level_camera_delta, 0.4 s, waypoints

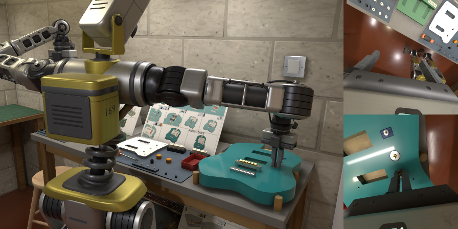R 384 440 981, 0 100 0, 78 0 -62, 8. L -448 181 1233, 0 100 0, 93 0 -36, 110. Base. Camera 503, 0 26 97, 100 -1 0

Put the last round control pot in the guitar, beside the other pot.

R500501500500499500515 B500500500
